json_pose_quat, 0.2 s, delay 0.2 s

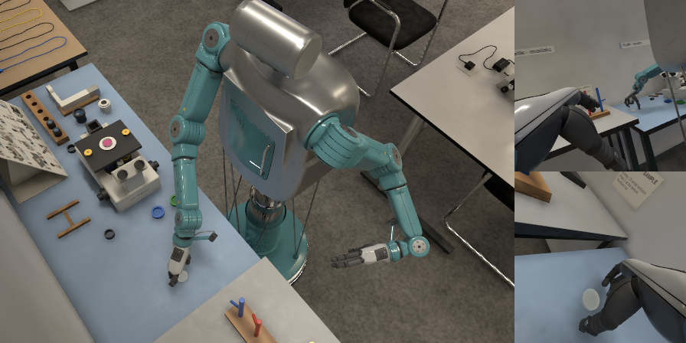R 460 86 26, -1 0 -100, 90 43 0, 43, tips 15 4 125, 16 80 111, 6 43 74. L 45 399 150, 46 -58 -67, -83 -1 -55, 96, tips 15 12 123, 21 -106 124, 4 -106 125. Base. Camera 665 602 1471, -38 -39 -84, -77 63 6
{"right": {"position": [0.460, 0.086, 0.026], "rotation": [0.003, -0.534, -0.846, 0.000], "gripper": 0.043, "thumb": [0.015, 0.004, 0.125], "index": [0.016, 0.080, 0.111], "middle": [0.006, 0.043, 0.074]}, "left": {"position": [0.045, 0.399, 0.150], "rotation": [0.011, 0.586, -0.703, 0.403], "gripper": 0.096, "thumb": [0.015, 0.012, 0.123], "index": [0.021, -0.106, 0.124], "middle": [0.004, -0.106, 0.125]}, "base": [0.000, 0.000, 0.000]}

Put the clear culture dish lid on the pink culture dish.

{"right": {"position": [0.462, 0.087, 0.003], "rotation": [0.003, -0.533, -0.846, 0.000], "gripper": 0.030, "thumb": [0.016, 0.015, 0.118], "index": [0.016, 0.075, 0.107]}}
